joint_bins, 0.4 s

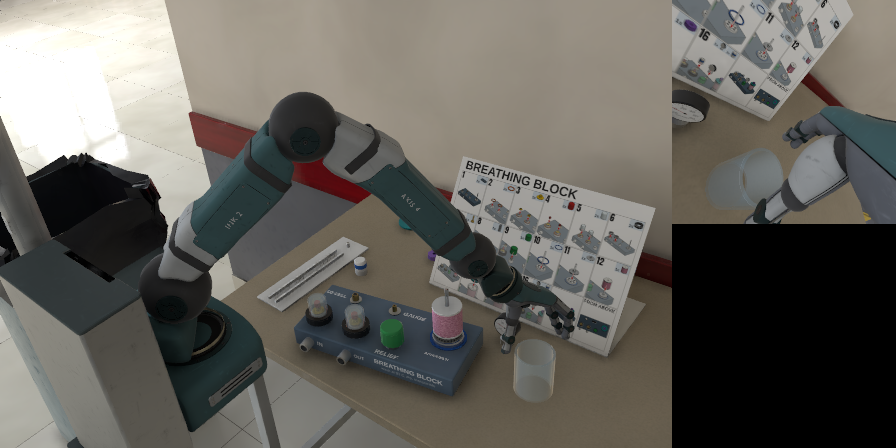R joints 43 39 106 -2 -16, 495 -402 124, -9 -14 -99, 86 -51 -1, 96, tips 15 -9 124, 21 102 126, 4 103 126. Torso joints 693. Base. Camera -354 -816 996, 58 61 -54, 66 -74 -12

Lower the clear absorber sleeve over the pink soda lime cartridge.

128 130 128 126 128 255 128 128 128 128 128 128 128 128 128 128 128 128 128
